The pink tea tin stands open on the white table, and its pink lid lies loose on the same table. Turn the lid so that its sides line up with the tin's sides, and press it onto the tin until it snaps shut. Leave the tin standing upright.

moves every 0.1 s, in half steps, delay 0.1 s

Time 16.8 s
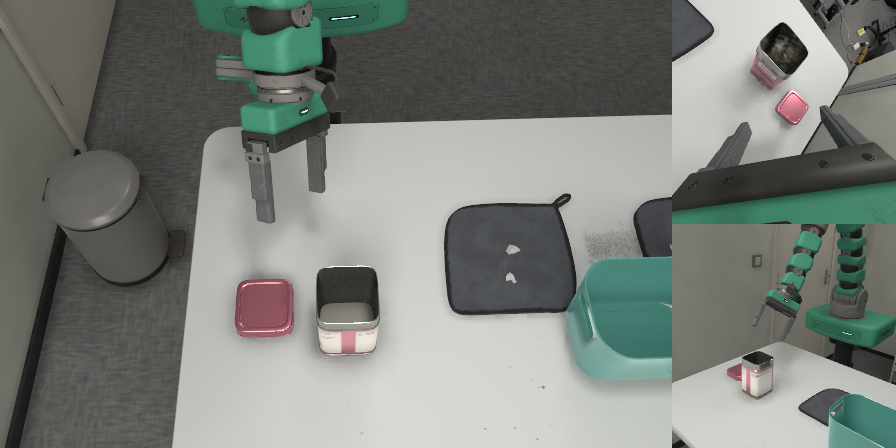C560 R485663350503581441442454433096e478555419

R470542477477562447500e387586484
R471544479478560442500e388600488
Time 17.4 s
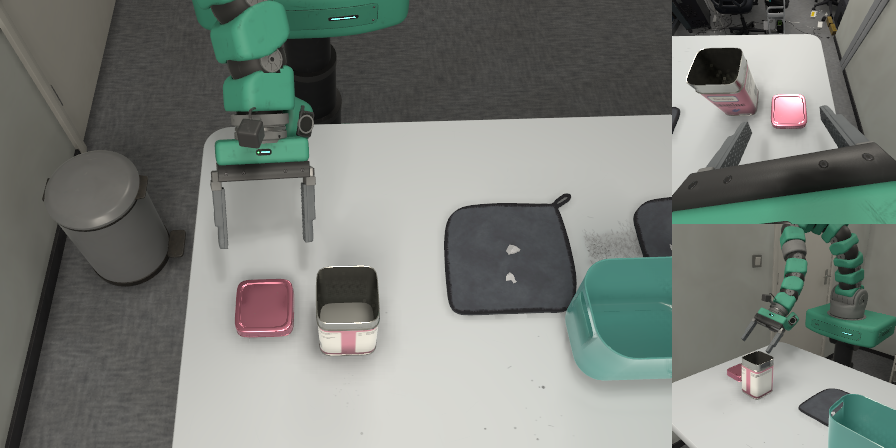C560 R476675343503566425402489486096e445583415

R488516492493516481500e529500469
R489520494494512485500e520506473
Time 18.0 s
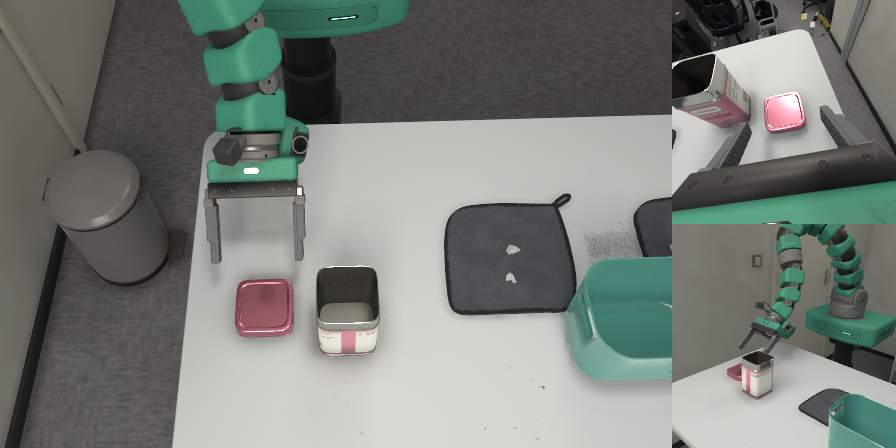C560 R474681341503563422400500496096e446587410

R498496501
hold
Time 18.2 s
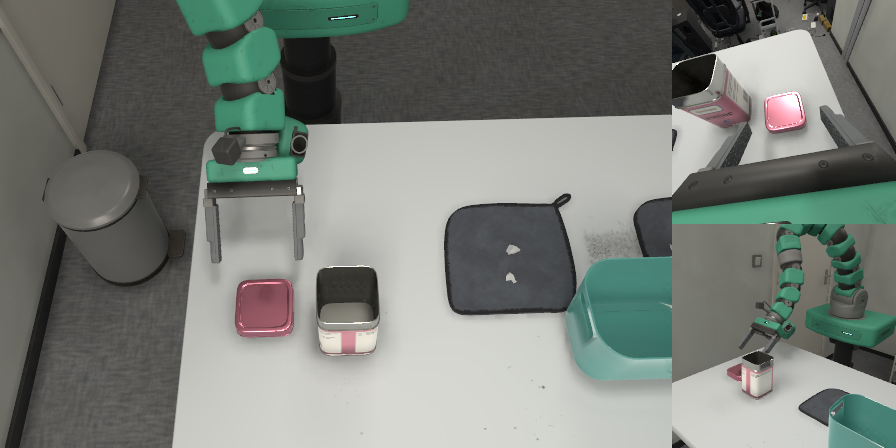C560 R473681341504563422400500496096e446587410

hold
hold
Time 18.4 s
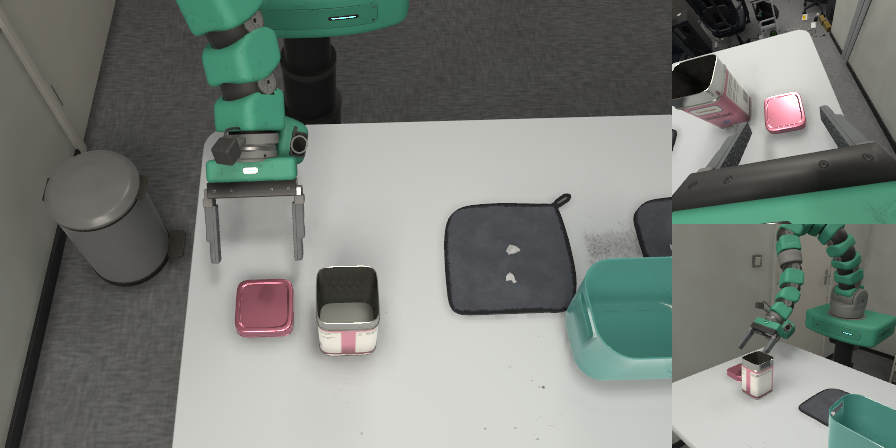C560 R473681341504563422400500496096e446587410

hold
hold
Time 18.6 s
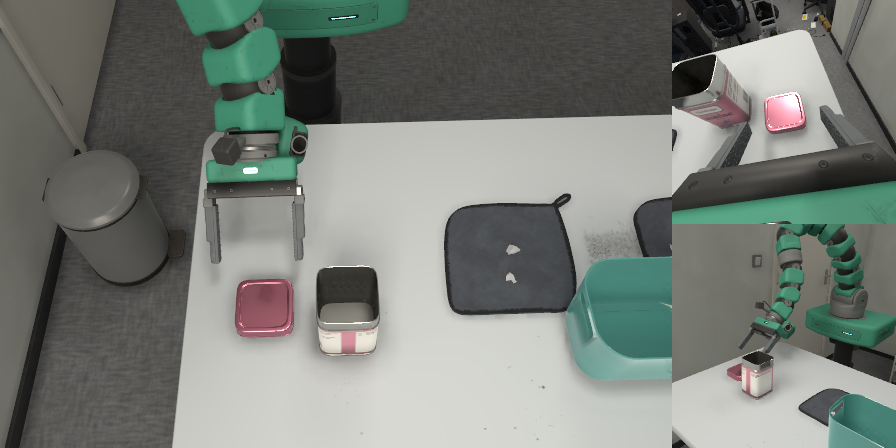C560 R473681341504563422400500496096e446587410

R501496502
hold
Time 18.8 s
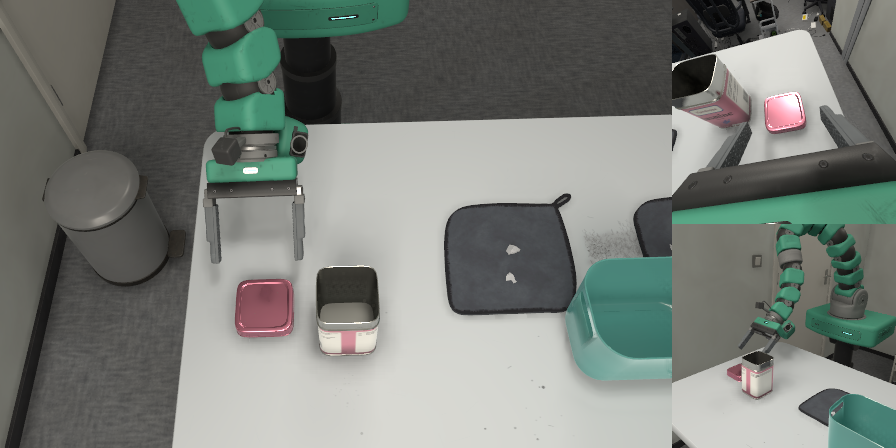C560 R473681341504563422400500496096e446587410

hold
hold
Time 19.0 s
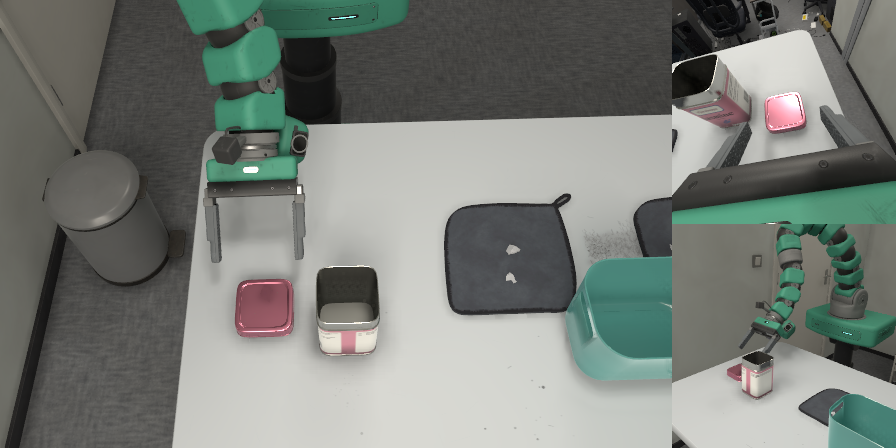C560 R473681341504563422400500496096e446586410

R501508487
R506520472
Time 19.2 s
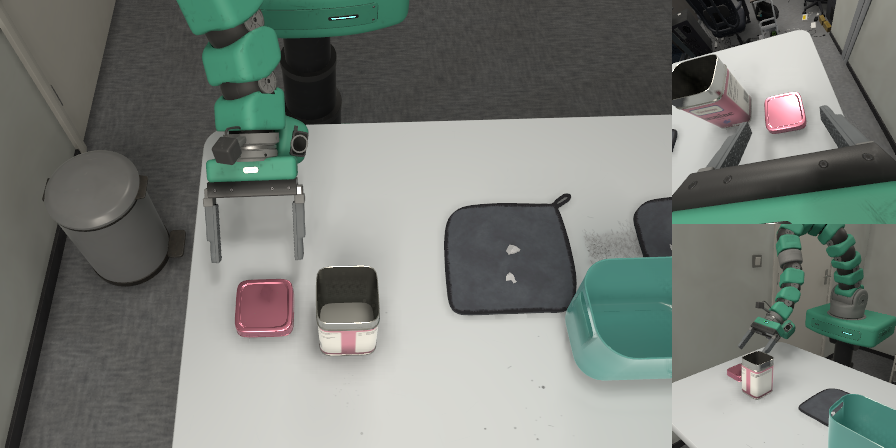C560 R473681341504563422400500496096e446586410

R507534458500502500500
R509540456
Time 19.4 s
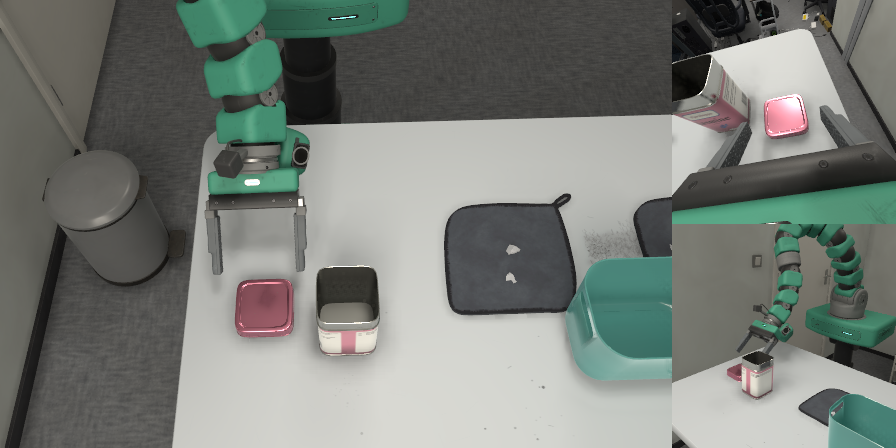C560 R474684337504563422400500496096e447589407

R505542464
R506536476
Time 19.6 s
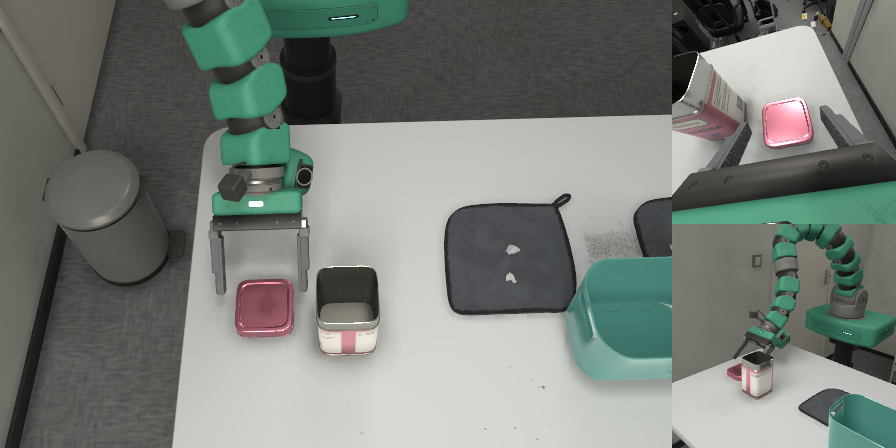C560 R475689332503563422400500496096e448593403

R503524490
R500514496
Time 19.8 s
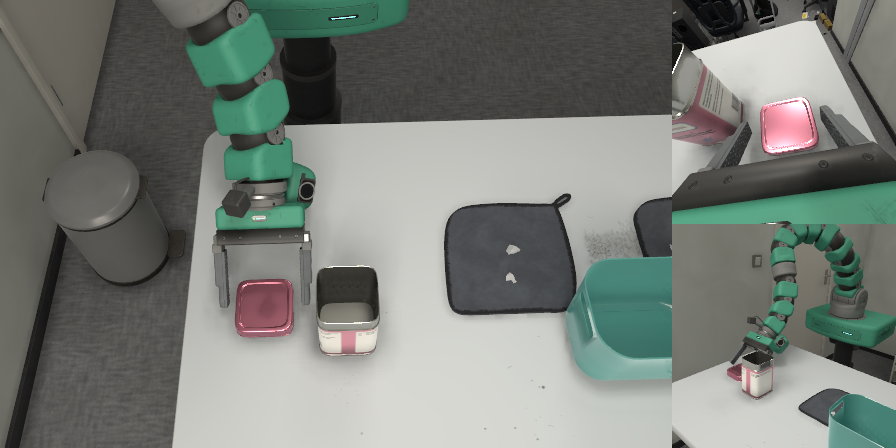C560 R475693330503563422400500496096e449598400

hold
hold
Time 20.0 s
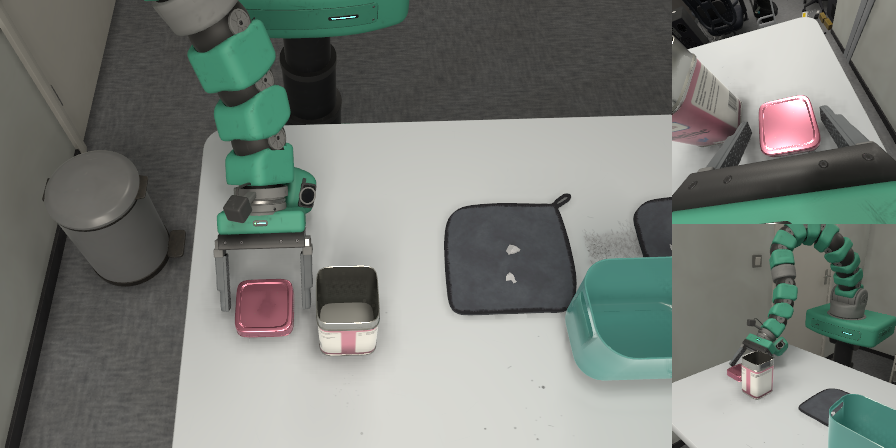C560 R475694330503563422400500496096e449600399

R498496501500500500460
R498498501500500500460
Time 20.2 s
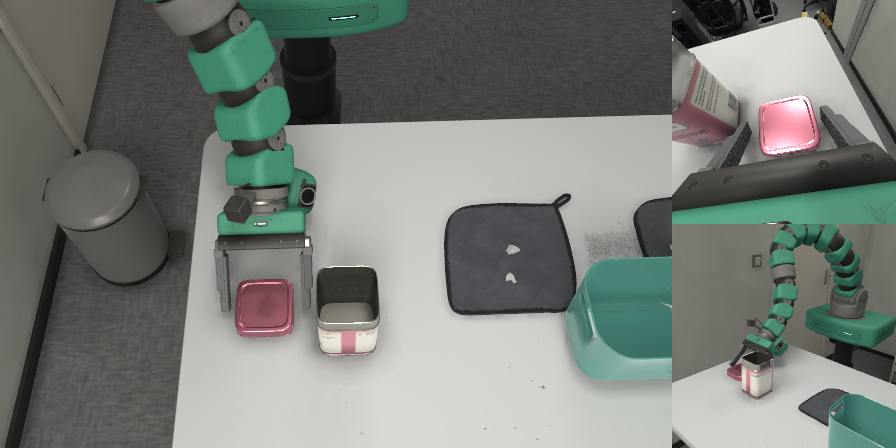C560 R475694330503563422400500496096e449600399

R500498500500500500460
R501498502500500500460
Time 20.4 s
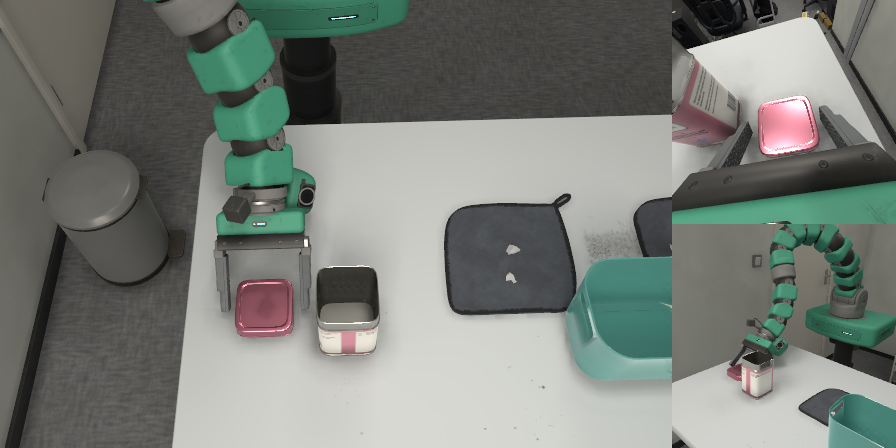C560 R475694330503563422400500496081e449600399

R501496502500500500490
R500496500500500500490
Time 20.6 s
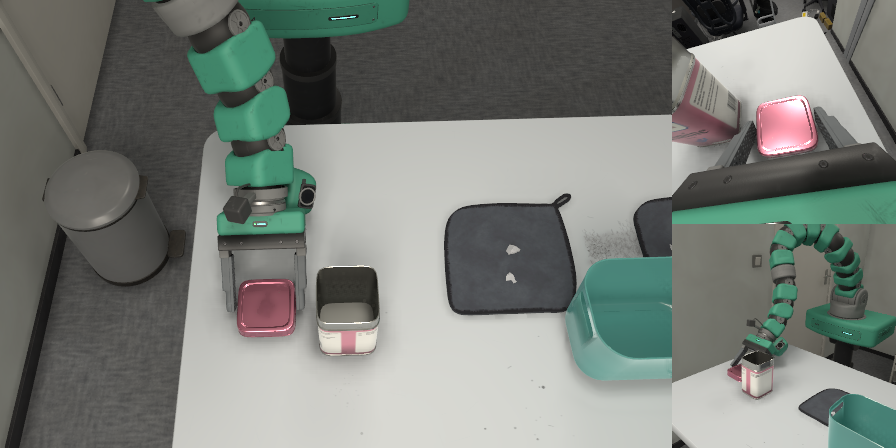C560 R475694330503563422400500496081e449600399

R500496500500500500490
hold
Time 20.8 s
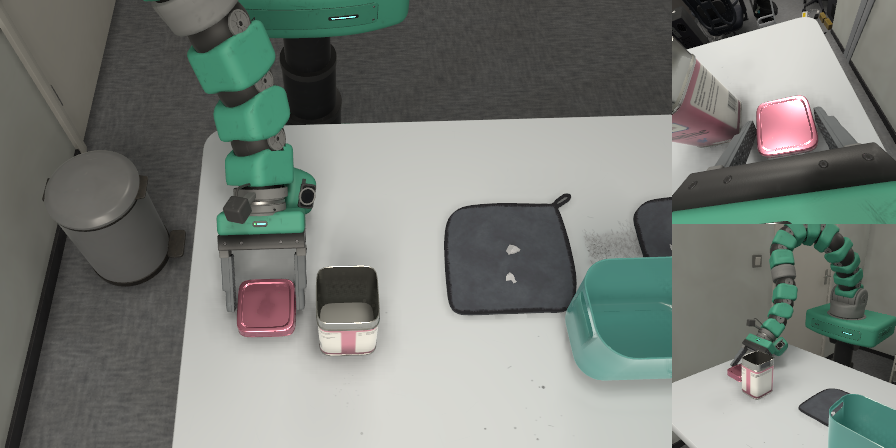C560 R475694330503563422400500496081e449600399

hold
hold
